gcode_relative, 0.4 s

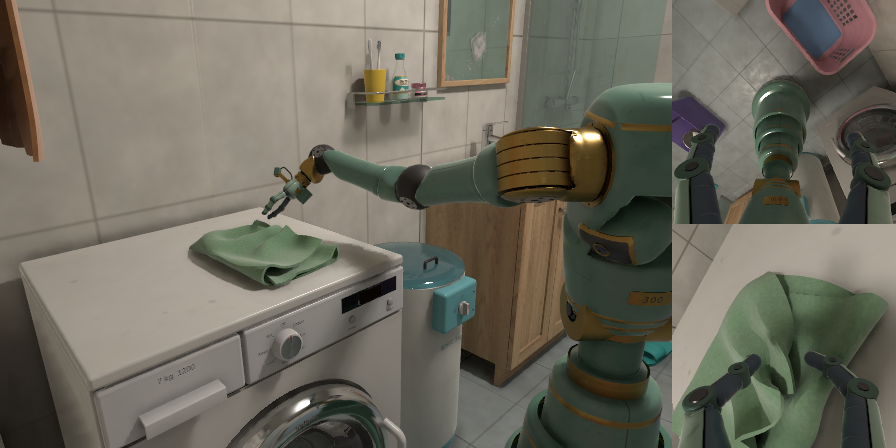R -270 -625 918, 32 -71 -63, -87 6 -50, 29, tips 0 -21 96, 0 19 96. L 357 -4 1022, 0 0 -100, 0 -100 0, 83, tips 0 50 96, 0 -49 97. Camera 711 -394 1204, -95 -8 -30, -7 100 -3

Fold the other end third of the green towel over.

T1 G91 G1 X3.9 Y-5.7 Z-2.5 A4.3 B7.0 C7.4 S29.7
T1 M100 (thumb) 0.0 1.2 0.2
T1 M100 (index) 0.0 -1.4 0.1
